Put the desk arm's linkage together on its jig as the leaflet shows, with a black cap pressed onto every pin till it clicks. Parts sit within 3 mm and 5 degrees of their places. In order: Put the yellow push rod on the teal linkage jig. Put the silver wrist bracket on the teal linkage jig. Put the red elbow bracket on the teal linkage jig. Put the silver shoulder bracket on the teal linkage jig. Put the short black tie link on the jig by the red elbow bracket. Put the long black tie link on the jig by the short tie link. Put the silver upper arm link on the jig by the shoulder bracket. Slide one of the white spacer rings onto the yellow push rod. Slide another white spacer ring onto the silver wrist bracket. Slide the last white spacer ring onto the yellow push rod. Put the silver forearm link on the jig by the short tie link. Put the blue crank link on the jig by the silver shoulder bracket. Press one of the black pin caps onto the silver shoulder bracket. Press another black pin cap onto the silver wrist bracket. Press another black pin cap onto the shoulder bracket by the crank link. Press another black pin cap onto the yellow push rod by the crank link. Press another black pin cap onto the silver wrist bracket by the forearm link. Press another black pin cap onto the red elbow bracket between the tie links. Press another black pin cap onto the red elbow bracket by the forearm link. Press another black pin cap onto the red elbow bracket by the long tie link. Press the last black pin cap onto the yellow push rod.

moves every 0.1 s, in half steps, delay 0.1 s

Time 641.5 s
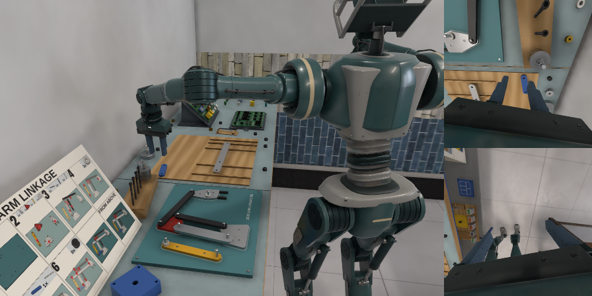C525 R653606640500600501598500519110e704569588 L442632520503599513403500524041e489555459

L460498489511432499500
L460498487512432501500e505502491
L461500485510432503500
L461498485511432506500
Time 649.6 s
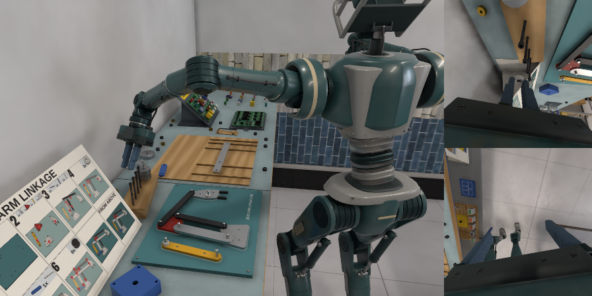C525 R647606650500600501597500526110e701569601 L428628482477582448592500460016e492549466

B535474552
B540471559
B543469564
B546468568
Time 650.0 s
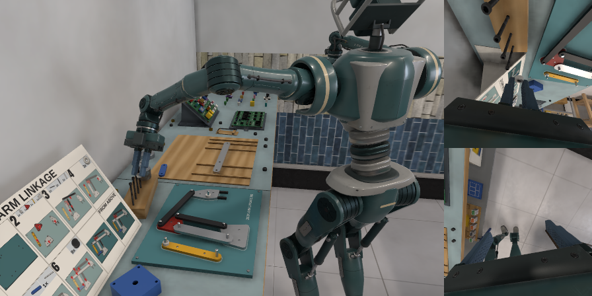C525 R628606672500600501591500542110e690569633 L441628469486582444597500476016e507549465

B547467570
B548467571
B547467570
B545468567
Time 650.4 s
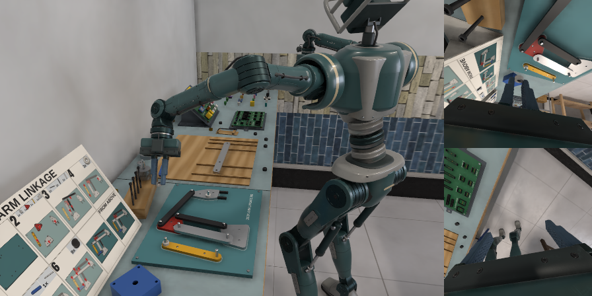C525 R599606694500600500580500560110e668569669 L460628457498582443600500497016e525549466

B542470562
B538473556
B533476549
B527480541
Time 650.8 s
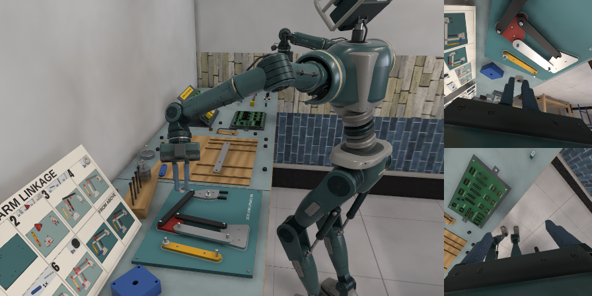C525 R573606708500600500568500573110e646569695 L476628450508582443599500514016e539549470

B520484532
B514489522
B507495511
hold
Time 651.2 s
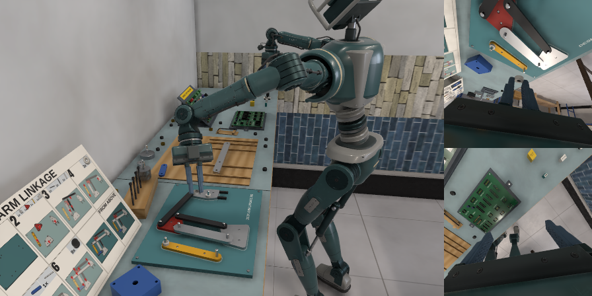C525 R562606712500600500563500578110e635569704 L484628448512582444598500521016e545549472

hold
hold
hold
hold
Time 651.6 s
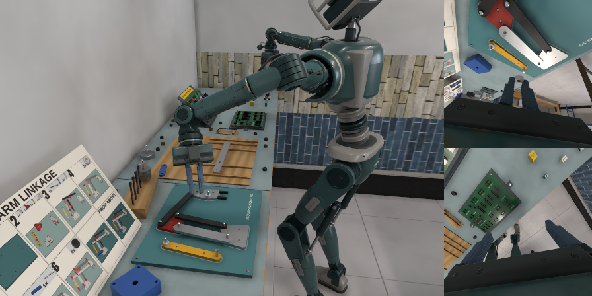C525 R562606712500600501563500578110e635569704 L484628448512582444598500521016e545549472

hold
L501502498
L506508489500506500500
L511518476500512500500
L521532456500520500500
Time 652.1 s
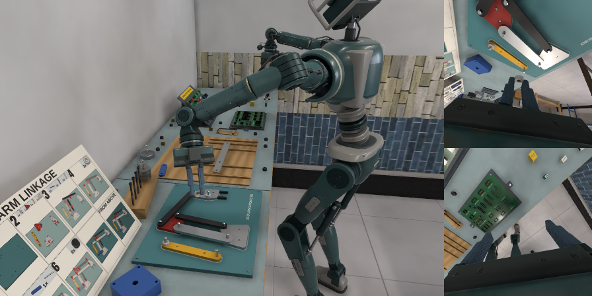C525 R562606712500600501563500578110e635569704 L485630445510582443599500517016e546549472

L528544441500526500500
L533552432500530500500
L534552430499532502500
L533552432499534502500
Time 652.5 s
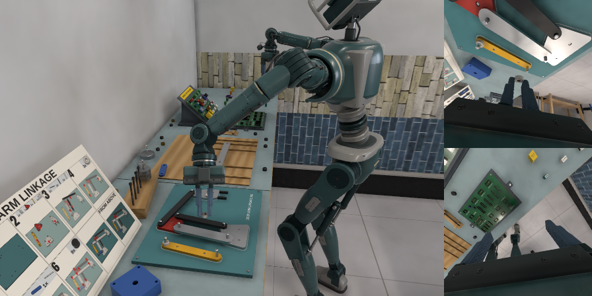C525 R562606712500600501563500578110e635569704 L491640431498582442600500496016e550546471

L532548436500532500500
L525536451502524501500
L514524468502514501500
L507510485500506500500
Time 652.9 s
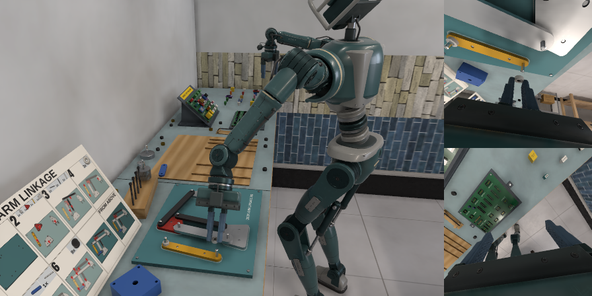C525 R562606712500600501563500578110e635569704 L497649421487582444598501478016e551547470

L502504497
hold
hold
L500506500
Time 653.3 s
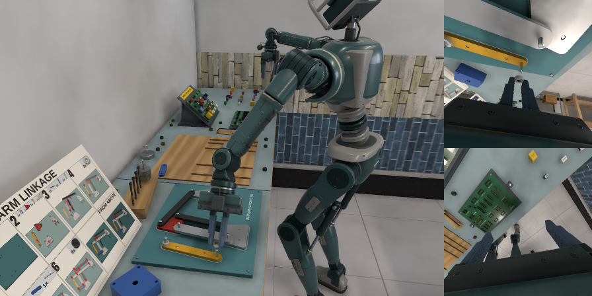C525 R562606712500600501563500578110e635569704 L497649420487582444597500477016e551547470

L500512500
L500516500
L500516503500500497500
L500516503
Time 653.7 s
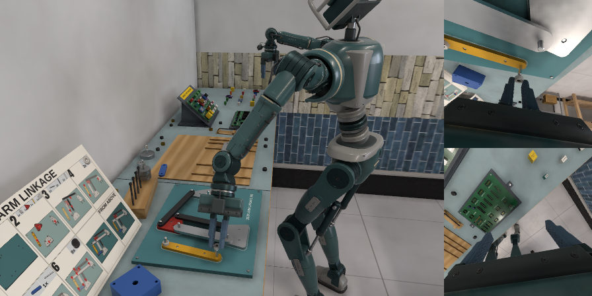C525 R562606712500600501563500578110e635569704 L497652420487582444597500477016e549549470

L500514500
L500518500
L500522500
L500524500
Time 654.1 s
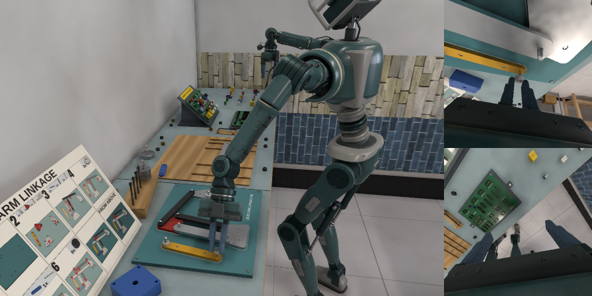C525 R562606712500600501563500578110e635569704 L497656420488582444597499477016e547551471

L500522500
L498512499
L499504502
hold
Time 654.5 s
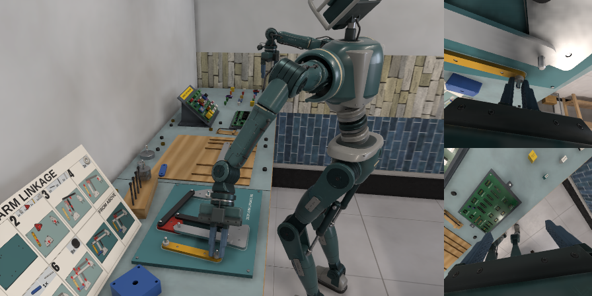C525 R562606712500600501563500578110e635569704 L497658420488582444597499477016e545553471

hold
L499504502502502501515
L499504502502502501509
hold
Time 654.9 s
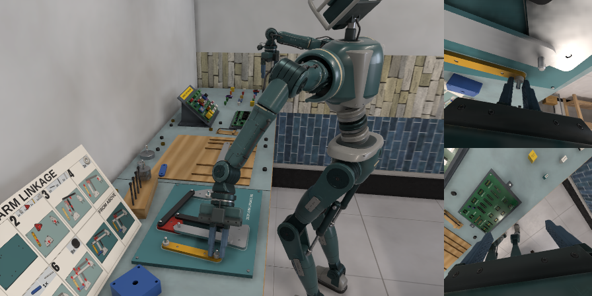C525 R562606712500600501563500578110e635569704 L497659420487582445597500477026e545553471

hold
L500490500
L502470501e523484493
L500458513501508498500
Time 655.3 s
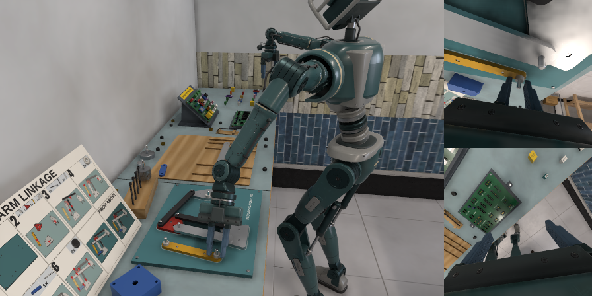C525 R562606712500600501563500578110e635569704 L497656420487582445597500477025e547551470

L498462542504522498500
L496476568507538498517
L494490586508550496500
L494498599509556495500
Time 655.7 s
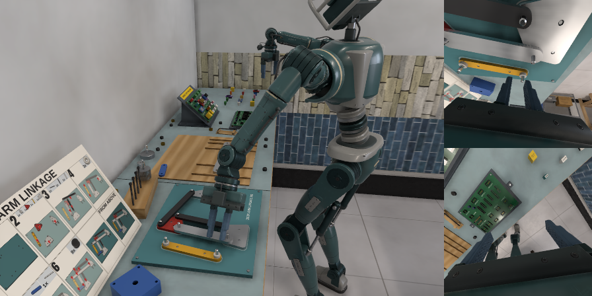C525 R562606712500600501563500578110e635569704 L497650434475585453588499453035e555543470

L494500609511560493500
L495502615510562490500
L496504616509564489500
L498504614507564488500
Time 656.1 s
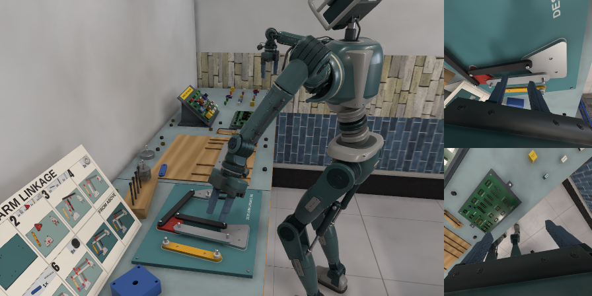C525 R562606712500600501563500578110e635569704 L496650458464589473558499418042e558538471

L499502616506564489500
L499502616504564488500
L499502616503564487500
L501504617503564487500e443476537
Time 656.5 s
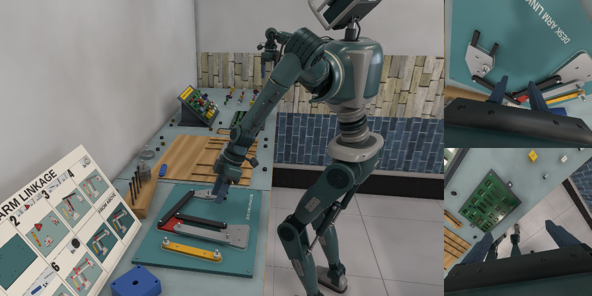C525 R562606712500600501563500578110e635569704 L496650483464593494513498401042e552534475

L501504617501564486500
L502502615498562486500
L505502615498562486500
L506502613497564488500e424478578
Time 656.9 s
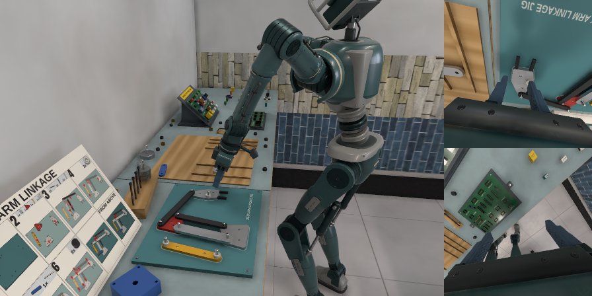C525 R562606712500600501563500578110e635569704 L497651507474596508467499406042e538529486

L504502612496564489500e421478596
L506504613494564488500e431486593
L506504613493564489500e451504561
L507502612492566491500e464520533
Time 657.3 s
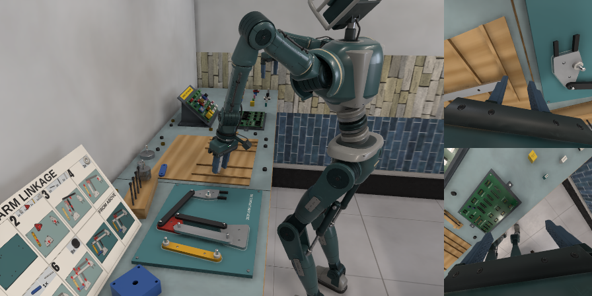C525 R562606712500600501563500578110e635569704 L499651531487598512428499431042e524527504

L508500610492566491500e464526530
L507500609491564493500e461528538
L502500608489564494500e458526554
L502502605490562497500
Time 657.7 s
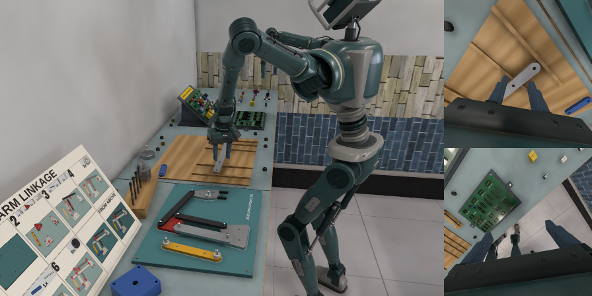C525 R562606712500600501563500578110e635569704 L500651554497600508404499473042e516532513

L503506601490558497500e461528573
L503512588491552498500e467534563
L501522571494542501500e472536559
L501524548496528502500e480530543
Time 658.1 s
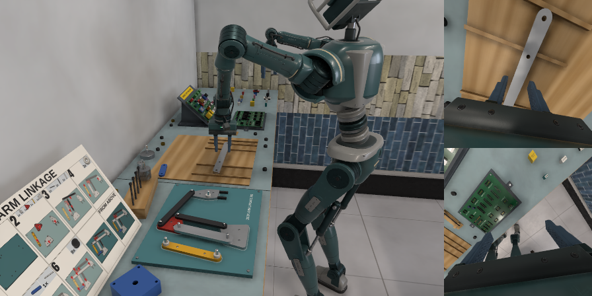C525 R562606712500600501563500578110e635569704 L500654572499600501401499511042e508539528

L500512523
hold
L498498499503500500500
hold
